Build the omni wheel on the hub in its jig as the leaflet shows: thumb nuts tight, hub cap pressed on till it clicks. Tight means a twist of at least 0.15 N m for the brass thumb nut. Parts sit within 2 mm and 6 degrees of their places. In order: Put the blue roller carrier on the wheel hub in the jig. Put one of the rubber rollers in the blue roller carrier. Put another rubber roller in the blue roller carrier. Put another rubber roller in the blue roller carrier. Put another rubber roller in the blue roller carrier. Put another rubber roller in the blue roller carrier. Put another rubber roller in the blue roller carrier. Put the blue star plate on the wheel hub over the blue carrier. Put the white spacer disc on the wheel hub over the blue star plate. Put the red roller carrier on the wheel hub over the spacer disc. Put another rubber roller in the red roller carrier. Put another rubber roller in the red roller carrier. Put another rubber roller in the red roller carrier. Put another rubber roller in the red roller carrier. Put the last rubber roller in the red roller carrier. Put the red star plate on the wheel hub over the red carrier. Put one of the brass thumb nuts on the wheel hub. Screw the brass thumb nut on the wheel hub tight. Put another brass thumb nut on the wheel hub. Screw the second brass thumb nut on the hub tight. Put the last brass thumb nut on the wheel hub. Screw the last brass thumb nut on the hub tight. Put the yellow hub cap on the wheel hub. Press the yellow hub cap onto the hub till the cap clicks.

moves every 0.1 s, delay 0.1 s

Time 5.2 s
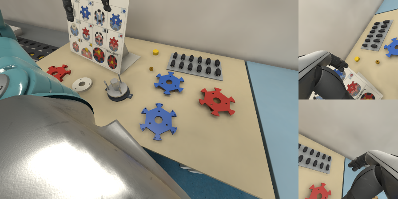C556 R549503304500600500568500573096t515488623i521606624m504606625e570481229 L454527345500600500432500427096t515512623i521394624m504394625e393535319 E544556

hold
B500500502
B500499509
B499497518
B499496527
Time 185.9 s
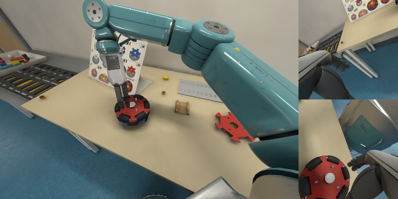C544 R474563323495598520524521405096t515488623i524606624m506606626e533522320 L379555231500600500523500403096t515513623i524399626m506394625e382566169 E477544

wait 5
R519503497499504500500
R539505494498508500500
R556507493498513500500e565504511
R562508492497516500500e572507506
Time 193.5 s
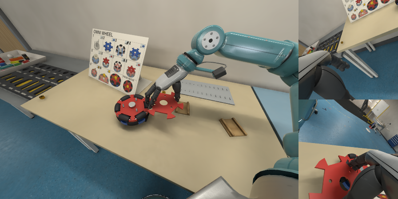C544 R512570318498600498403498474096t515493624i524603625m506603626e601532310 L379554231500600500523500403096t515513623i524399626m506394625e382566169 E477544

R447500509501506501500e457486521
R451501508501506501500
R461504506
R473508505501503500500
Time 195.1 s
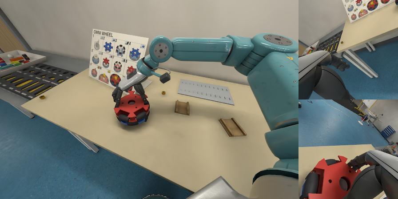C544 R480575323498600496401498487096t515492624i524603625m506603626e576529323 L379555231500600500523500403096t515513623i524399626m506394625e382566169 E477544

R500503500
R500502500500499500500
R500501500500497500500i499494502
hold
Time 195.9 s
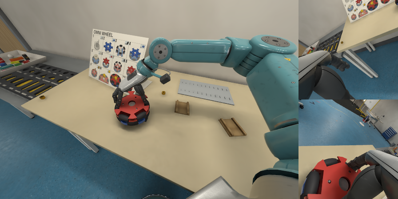C544 R480576323498600496401498485096t516492624i525603625m506603626e575530323 L379555231500600500523500403096t515513623i524399626m506394625e382566169 E477544

R500500500t500501500i500499500m500499500
R501499500t500499500i500501500m500501500
Rt500499500i500502499m500502500
R501498501t500499500m500503500
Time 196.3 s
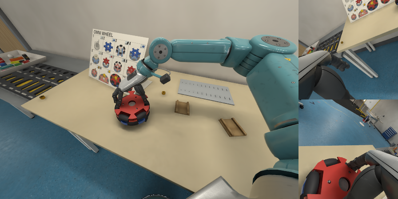C544 R480576323498600496401498485096t516490623i524602625m506603626e575530323 L379555231500600500523500403096t515513623i524399626m506394625e382566169 E477544

R500498500m500502500
R499497500t500497499
R500495500t500498500i500505499
R500493500m500501500
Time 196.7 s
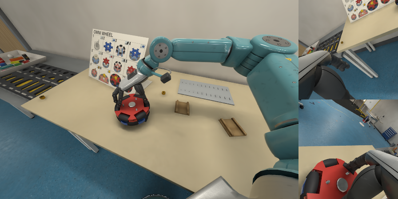C544 R480575323498600496401498485096t516489623i524600626m506605626e576530323 L379555231500600500523500403096t515513623i524399626m506394625e382566169 E477544

R500493500
Ri500502499
R500498500
hold
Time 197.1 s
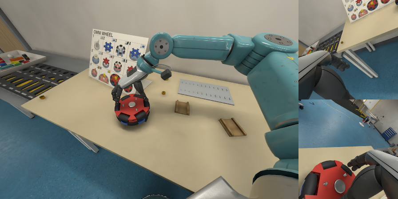C544 R480573323498600496401498485096t516487623i524605624m506606626e575529323 L379555231500600500523500403096t515513623i524399626m506394625e382566169 E477544

hold
hold
R501503502501500503500
R503506504502499505500
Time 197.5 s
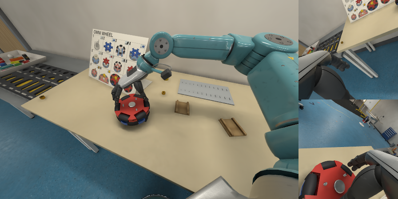C544 R480573323498600497401497485096t516487623i524606624m506606626e575529323 L379555231500600500523500403096t515513623i524399626m506394625e382566169 E477544

R503508503502499504500
R501507501e504500499
R499505500
R500503499
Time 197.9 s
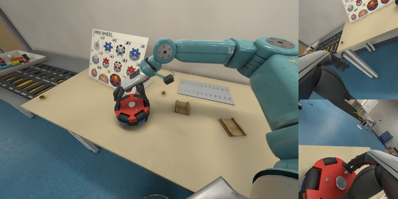C544 R481575324493600499402493484096t516487622i524606624m506606626e578531322 L379554231500600500523500403096t515513623i524399626m506394625e382566169 E477544

R501502498
R501502496
R501501495
R501501495t501502501
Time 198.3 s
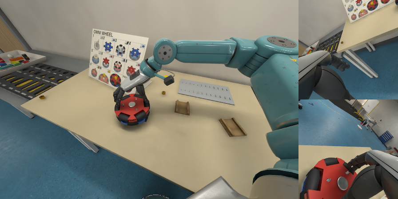C544 R481576323493600499402493484096t514487622i524606624m506606626e578530322 L379554231500600500523500403096t515513623i524399626m506394625e382566169 E477544

R501499497
R500496499
R500492500t502502500
R499489501t501500500
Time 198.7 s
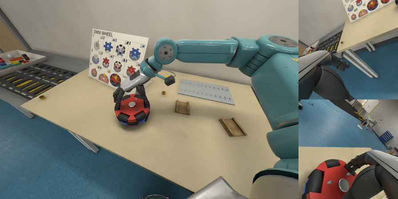C544 R481574322494600499402493484096t515488623i524606624m506606626e579530322 L379554231500600500523500403096t515513623i524399626m506394625e382566169 E477544

R500491501
hold
hold
hold
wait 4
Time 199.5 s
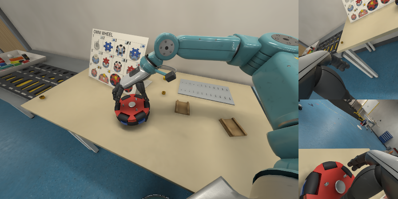C544 R481572322493600499402493484096t516488623i524606624m506606626e579529322 L379554231500600500523500403096t515513623i524399626m506394625e382566169 E477544

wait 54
R497502501500511500500
R495504502500522500500
R495504502500526501500
R495504502500527501500
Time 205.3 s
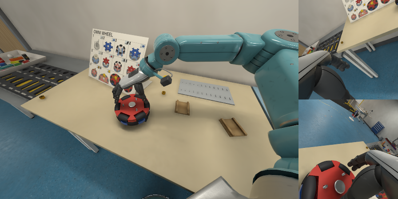C544 R480573322494600500400494499096t516488623i524606624m506606626e579527321 L379554231500600500523500403096t515513623i524399626m506394625e382566169 E477544

R495505502500527500500e493486499
R495505501500524500500e489486499
R497505501500515500500e492492500
R499504500e497500501
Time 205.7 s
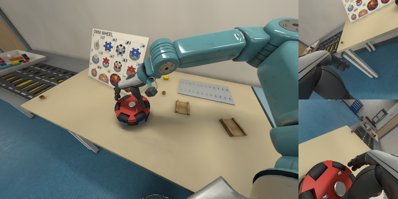C544 R478575323493600502408493537096t516488623i524606624m506606626e577522321 L379555231500600500523500403096t515513623i524399626m506394625e382566169 E477544

R500505500500501500500
R500504501
R500502500
hold
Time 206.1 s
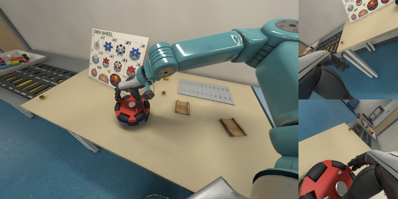C544 R478576323493600503408493540096t516488623i524606624m506606626e576522321 L379554231500600500523500403096t515513623i524399626m506394625e382566169 E477544

R500498500
R500494500
R500490500
R500489500
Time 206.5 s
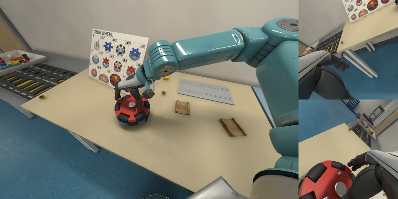C544 R478575323494600503408493540096t515488623i524606624m506606626e576521321 L379554231500600500523500403096t515513623i524399626m506394625e382566169 E477544

R500492500
hold
hold
hold
R507490501500503500500t500508502i500490502m500495500 Lt500492502i500503500m500506500
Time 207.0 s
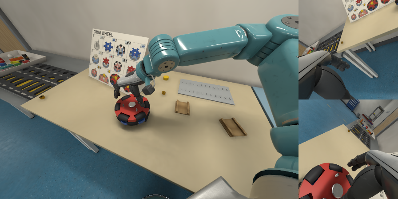C544 R478572323493600503408493540096t515488623i524606624m506606626e576520320 L379554231500600500523500403096t515513623i524399626m506394625e382566169 E477544

R516480503500506499500t500514501i500484501m500489499 Lt500487502i500508500m500511500
R531478505499510498500t500514501i500485501m500489500 Lt500487501i500508499m500512500
R542482508498513497500i500489500m500489500e533492483 Lt500490500m500512500
R549486509498516497500i500489500m500488500 Li501506499m500512500
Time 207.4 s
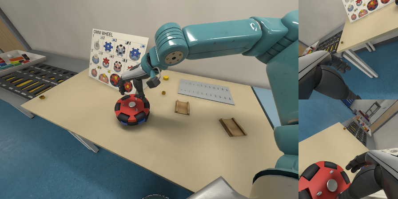C544 R485566325495600503412494547080t515499624i524591625m506597625e582518318 L379554231500600500523500403082t515503624i523407627m506404625e382566169 E477544

R549487509498516497500i500489500m500488500 Li500511500m500512500
R543489508498513497500t500501498i500489500m500488500 Lt500498498i500512500m500512500
R533491507499509497500t500507499i500489500m500488500 Lt500492499i500511500m500512500
R519495504t500511500i500495500m500488500 Lt500489500i500512500m500512500
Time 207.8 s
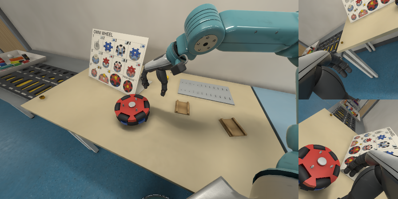C544 R504561328498600501423498564061t516504625i524578626m506583625e597518310 L379554231500600500523500403063t515496625i524418626m506418625e382566169 E477544

Rt500512500i500495500m500495500 Lt500488500i500505500m500505500
Rt500512500m500495500 Lt500489500i500505500m500504500
Rt499500500i500498500m500499500 Lt500498500i500501500m500501500
Rt500503499i500497499m500495499 Lt500498499i500505499m500504499
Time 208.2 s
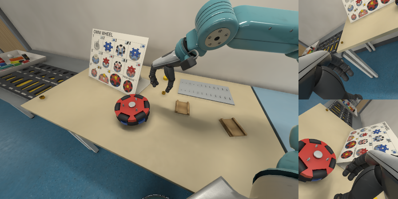C544 R509559329500600501426500567039t516517625i524571626m506573626e600519308 L379554231500600500523500403040t515483624i524427626m506428625e382566169 E477544

Rt500502500i500500499m500499500 Lt500499500i500502500m500501500
Rt500505500i500501500 L500500501t500495500
Rt500505500 L500500502500502500500
Rt500503499i500499500m500499499 L500500504500504500500t500498500i500501500m500501500
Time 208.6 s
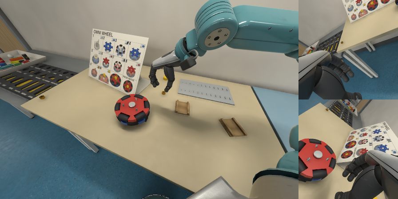C544 R509559329500600501426500567034t515520624i524569625m506570625e600519308 L379554231500600500523500403035t516480624i524430625m506430625e382566169 E477544

Rt500502500i500499500m501500500 L500499507499507500500t500492499i500505499m500504499e496498506
Rt500502500m500499500 L499499509499509500500t500499500i500501500m500501500e495497508
Rt500506500i500498500m500497500 L499499511499511500500i500499500m500499500e494496509
Rt499500500i500501500m500501500 L499499512499512500500e493495511
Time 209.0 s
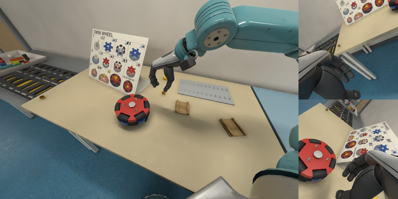C544 R509560329500600501426500567031t516524624i524569625m506570625e600519308 L379554234500600499514499401026t516474624i524433625m506433625e380565171 E477544

Ri500501500m500501500 L499498514498514501500i500498500e492493511
L499498515498515501500e492491512
L498498516499516501500e493489511
L497498517499517502500e493488511
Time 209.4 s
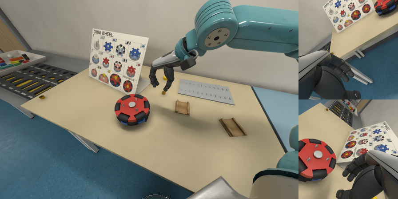C544 R509559329500600501426500567030t515524624i524570625m506570625e600519308 L379553239499600496494496400031t515477624i524430625m506431625e377561176 E477544

L496498517498517502500e492486513
L494498516498517502500e493485511
L493499515499517502500e494484510
L491499514499516502500e495483507
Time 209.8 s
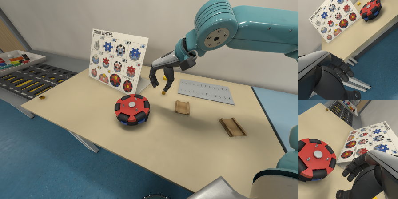C544 R509560329500600501426500567031t515524624i524570625m506570625e600519308 L377553246495600494470493405031t516477624i524430625m506431625e374556180 E477544

L488499513499514502500e496483505
L485499510499513502500e497481503
L483500506500512502500e498480502
L480501503500510502500e500482497
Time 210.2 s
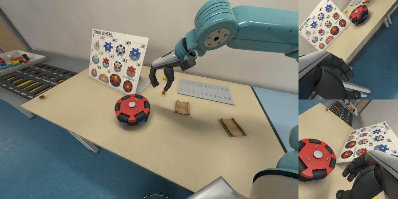C544 R509560329500600501426500567031t515524624i524570625m506570625e600519308 L373552251492599494453491412031t516477624i524430625m506431625e372548183 E477544

L477502500501508502500e501484495
L474503496502507502500e501485494
L471503493502505503500e502484492
L470503489502503503500e504482488
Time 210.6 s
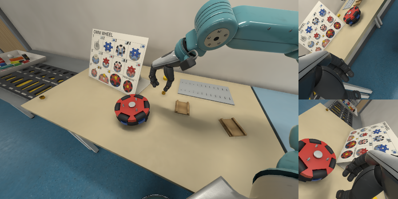C544 R509560329500600501426500567031t515524624i524570625m506570625e600519308 L362553251488599496440490421031t516477624i524430625m506431625e373541181 E477544

L469505484503502502500e504488487
L468505480504500502500e505492487
R500500500 L469508477504499502500e506495485
L470509475504498502500e506494486
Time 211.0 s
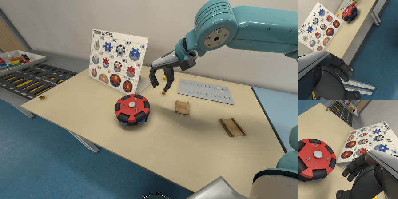C544 R509560329500600501426500567031t515524624i524570625m506570625e600519308 L349555245485599501438492422031t516477624i524430625m506431625e375535176 E477544

L472509473504498502500e507496485
L474511472504497502500e507498485
L476511472504497502500e507500486
L479512472504497502500e508502486
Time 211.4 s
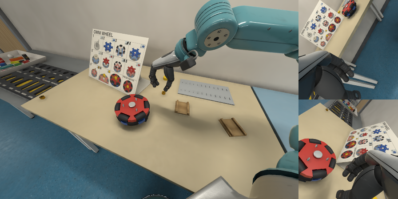C544 R509560329500600501426500567031t515524624i524570625m506570625e600519308 L339558236483598506440495420031t516477624i524430625m506431625e377534170 E477544

L482512474503497502500e505503489
L485511476503497502500e506503489
L487510479503497502500e506502490
L490510483502498501500e503503494
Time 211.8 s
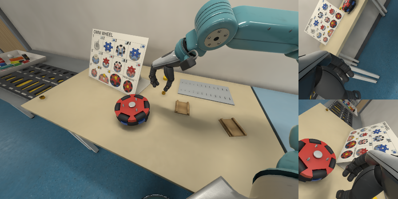C544 R509560329500600501426500567031t515524624i524570625m506570625e600519308 L329563223480597512444498417031t516477624i524430625m506431625e380535165 E477544

L493507487501498501500
L495506490
L497503494
L498501498501500500500
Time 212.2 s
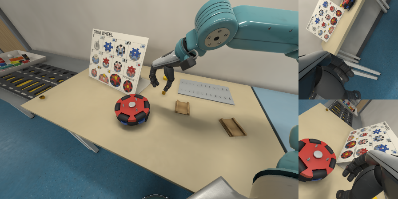C544 R509559329500600501426500567031t515524624i524570625m506570625e600519308 L326567217478597513447500415031t516477624i524430625m506431625e382535163 E477544

hold
L500500499500500500500
hold
hold
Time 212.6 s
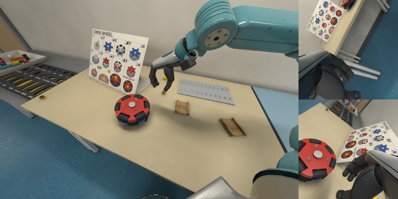C544 R509560329500600501426500567031t515524624i524570625m506570625e600519308 L326567217478597514447500415031t516477624i524430625m506431625e382535163 E477544

B500501499
B499504495
B499509490
B499515484
B498520479
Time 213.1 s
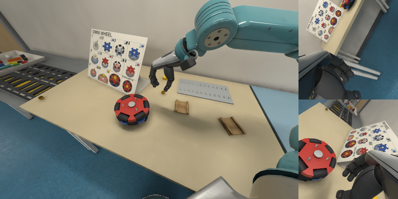C544 R509560329500600500426500567031t515524624i524570625m506570625e600519307 L326567217478597514447500415031t516477624i524430625m506431625e381535163 E477544

B498525473
L500500500 B498530468
B498534463
B497539458
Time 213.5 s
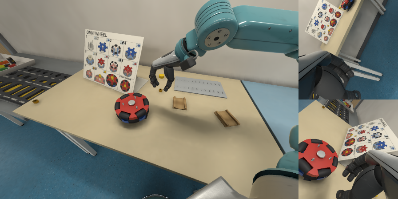C544 R509560329500600501426500567031t515524624i524570625m506570625e600519308 L326567217478597514447500415031t516477624i524430625m506431625e381535163 E477544

B497543453
B497547449
B498551445
B498555441
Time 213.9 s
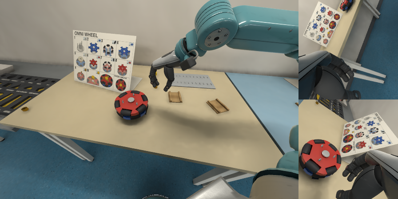C544 R509559329500600501426500567031t515524624i524570625m506570625e600519308 L326567217478597514447500415031t516477624i524430625m506431625e381535163 E477544

B497558437
B497561433
B498564430
B498567428
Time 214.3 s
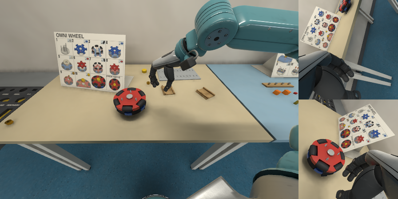C544 R509559329500600501426500567031t515524624i524570625m506570625e600519308 L326567217478597514447500415031t516477624i524430625m506431625e381535163 E477544

B497569426
B497571424
B498572422
B498573421
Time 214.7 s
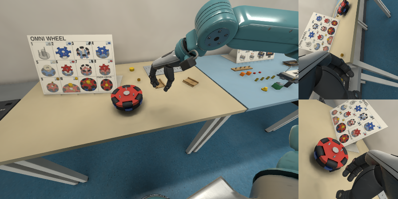C544 R509559329500600501426500567031t515524624i524570625m506570625e600519308 L326567217478597514447500415031t516477624i524430625m506431625e381535163 E477544

B498574420
B498574419
B498574419
B498574420
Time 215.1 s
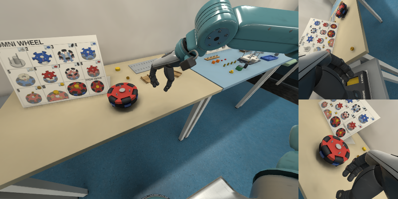C544 R509559329500600501426500567031t515524624i524570625m506570625e600519308 L326567217478597514447500415031t516477624i524430625m506431625e381535163 E477544

B498573421
B498572422
B497571424
B497569426
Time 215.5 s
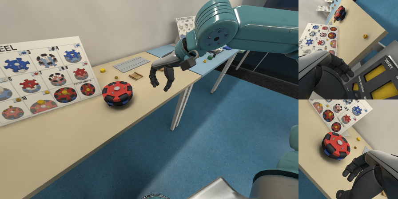C544 R509559329500600501426500567031t515524624i524570625m506570625e600519304 L326567217478597514447500416031t516477624i524430625m506431625e377535165 E477544

B497566428
B498564431
B498561434
B498558437
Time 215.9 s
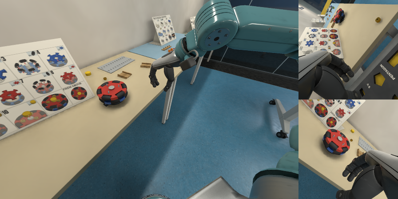C544 R509560329500600501426500567031t515524624i524570625m506570625e600519308 L326567217478597514447500416031t516477624i524430625m506431625e381535163 E477544

B497555440
B497551444
B497547449
B497543454
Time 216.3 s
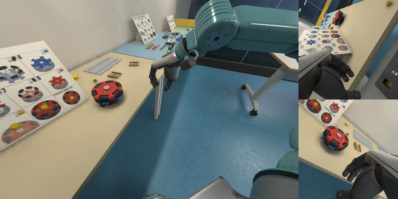C544 R509560329500600501426500567031t515524624i524570625m506570625e600519305 L326567217478597514446500416031t516477624i524430625m506431625e378535164 E477544

B497539458
B498534463
B498529468
B498525473
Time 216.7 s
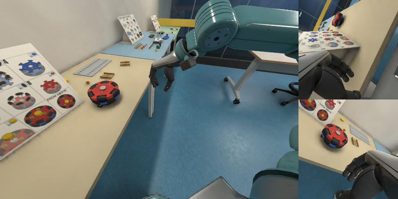C544 R509559329500600501426500567031t515524624i524570625m506570625e600519308 L326567217478597514447500416031t516477624i524430625m506431625e382535163 E477544

B498520478
B499514484
B499509490
hold
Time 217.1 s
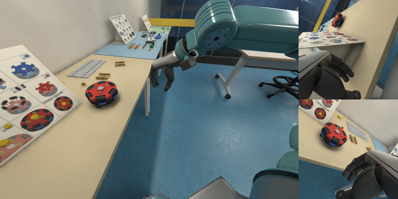C544 R509559329500600501426500567031t515524624i524570625m506570625e600519308 L326567217478597514447500416031t516477624i524430625m506431625e382535163 E477544

hold
hold
hold
hold
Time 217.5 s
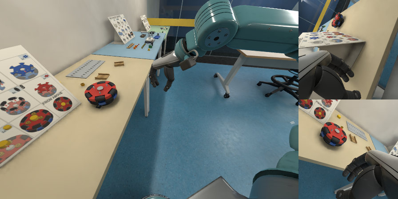C544 R509560329500600501426500567031t515524624i524570625m506570625e600519308 L326567217478597514447500416031t516477624i524430625m506431625e382535163 E477544

L493503509502499501500
L486506519505498501500
L479510528509498502500
L475512531511497503500
